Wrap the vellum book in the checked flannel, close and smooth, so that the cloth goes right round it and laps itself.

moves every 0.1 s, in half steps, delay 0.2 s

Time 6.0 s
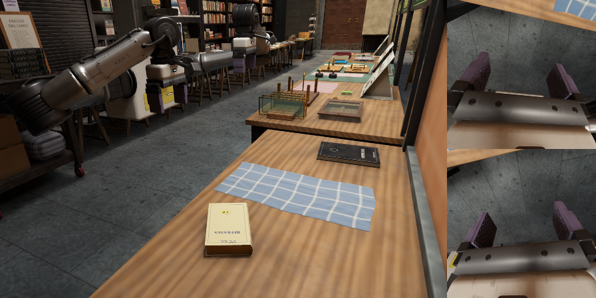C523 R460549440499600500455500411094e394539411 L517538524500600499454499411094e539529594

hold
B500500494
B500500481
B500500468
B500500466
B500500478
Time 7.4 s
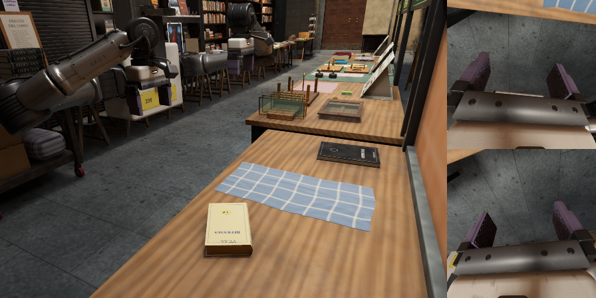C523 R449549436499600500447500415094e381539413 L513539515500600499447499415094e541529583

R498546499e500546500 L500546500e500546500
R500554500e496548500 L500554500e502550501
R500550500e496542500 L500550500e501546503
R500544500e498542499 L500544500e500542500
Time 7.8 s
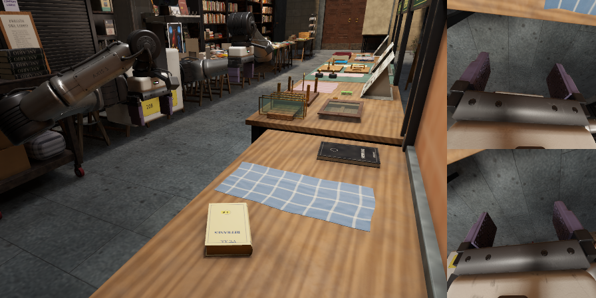C523 R449559436499600500447500415094e380548413 L513548515500600499447499416094e542538583

R500538500e500542500 L500538500e500540500
R500538500e502540501 L500538500e500538500
R500538500e500538500 L500538500e500538500
R500538500e500538500 L500536500e500538500
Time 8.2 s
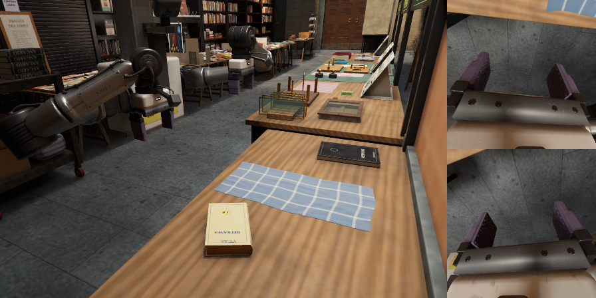C523 R449568436499600500447500415094e380557413 L513557515500600499447499415094e542547583

R500530500e502536501 L500530500e498534499
R500516500e504526500 L500516500e498522499
hold
hold
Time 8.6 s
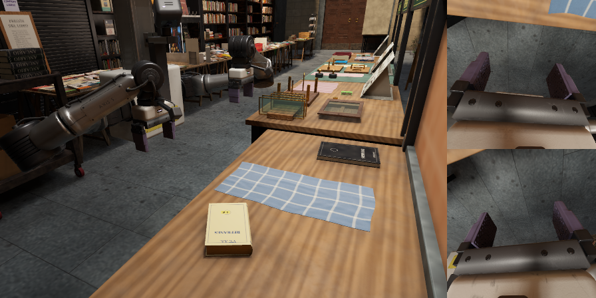C523 R449574436499600500447500415094e381564413 L513563515500600499447499415094e541554583

hold
hold
R500502500500498500500 L498502499
R506504492498492499500 L498506490498498499500
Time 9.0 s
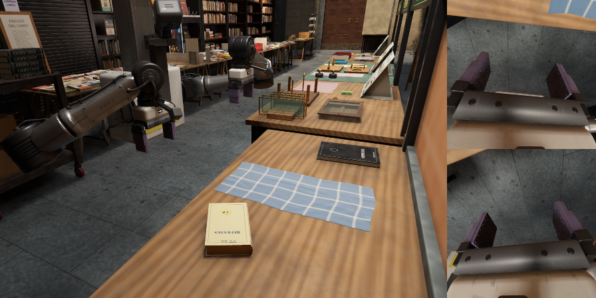C523 R449574436499600500447500415094e381564413 L513563515500600499447499415094e541554583

R512506481497486497500e496496500 L498510480496496500500e498490495
R516506476495482496500e493490501 L497512471496496500500e496480498
R516508476495480496500e491486501 L496512468494496500500e494474498
R517510475496478494500 L494514467494494500500e493474495
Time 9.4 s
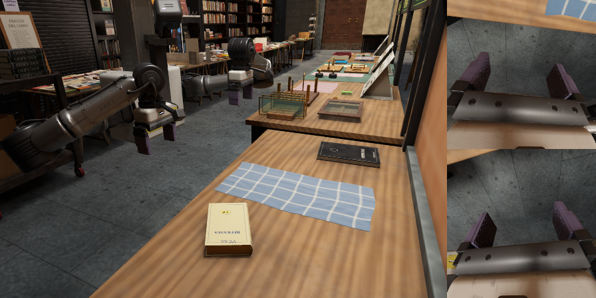C523 R451575433501600498455499411094e380563414 L512565511500600497448497414094e541551582

R519510471496476494500 L495512465493494501500e492474494
R522510468494474493500e498500499 L496514464493494501500e491478490
R525510467494474493500 L497514462491494501500
R524510464492472492500 L495516459491494501500
